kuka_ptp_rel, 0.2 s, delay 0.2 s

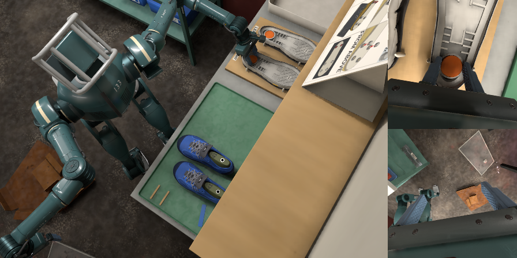R joints 109 -7 88 83 72 96 103, 429 -497 236, 0 0 -100, 0 -100 0, 110. L joints 92 126 -100 106 -94 62 0, 224 634 61, 33 12 -94, 34 -94 0, 43. Torso joints 352. Base. Camera 864 58 1515, -34 10 -93, 58 80 -12

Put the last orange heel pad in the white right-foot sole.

L: GRIP(57.5)
